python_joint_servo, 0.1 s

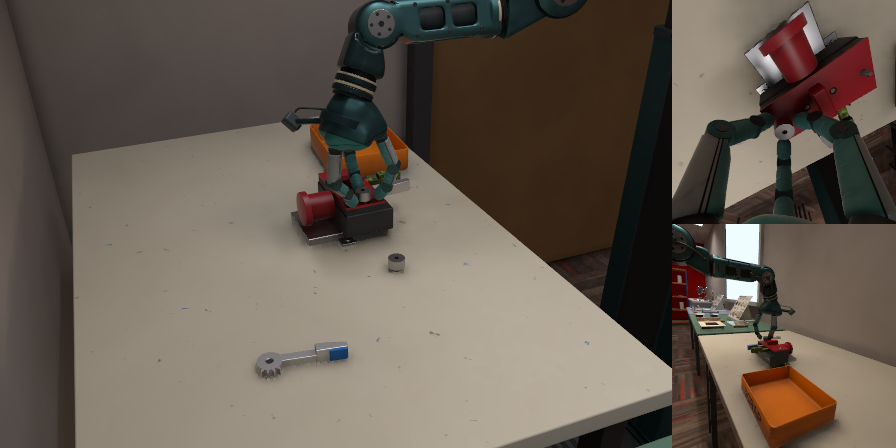R joints 4 18 71 18 -64 143, 505 -9 84, -15 -8 -99, -86 -48 17, 30, tips 0 -23 153, 20 11 153, -21 12 153. Torso joints 845. Base. Camera 782 850 535, -23 -84 -49, -96 28 -3
arm.servo_j([0.062, 0.313, 1.233, 0.311, -1.110, 2.491])
arm.gripper.move(0.030)
arm.move_thumb(0.000, -0.023, 0.153)
arm.move_index(0.020, 0.011, 0.153)
arm.move_middle(-0.021, 0.012, 0.153)
torso.move(0.845)
base.move(0.000, 0.000, 0.000)

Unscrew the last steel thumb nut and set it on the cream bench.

arm.servo_j([0.063, 0.321, 1.219, 0.338, -1.133, 2.407])
arm.gripper.move(0.000)
arm.move_thumb(0.000, 0.005, 0.138)
arm.move_index(-0.013, -0.008, 0.129)
arm.move_middle(0.013, -0.007, 0.130)
